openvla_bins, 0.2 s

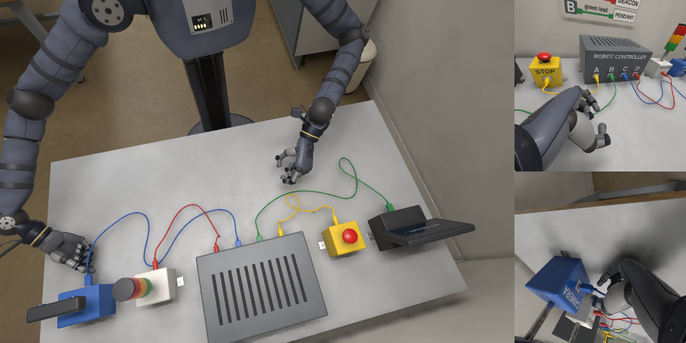R -473 272 721, 86 48 -17, -2 38 92, 10, tips 16 29 124, 15 65 125, 7 43 69, -10 41 61, -22 40 56. L 67 3 810, -69 43 58, -26 -90 36, 14, tips 17 -27 106, 17 -68 108, 6 -44 74, -10 -40 66, -21 -40 59. Base. Camera 826, 2 -38 -92

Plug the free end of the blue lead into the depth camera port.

128 128 128 128 128 128 27 127 128 128 128 128 128 128 128 128 128 128 129 128 128 128 128 128 128 128 128 128 37 128 128 128 128 128 128 128 128 128 128 128 128 128 128 128 128 128 128
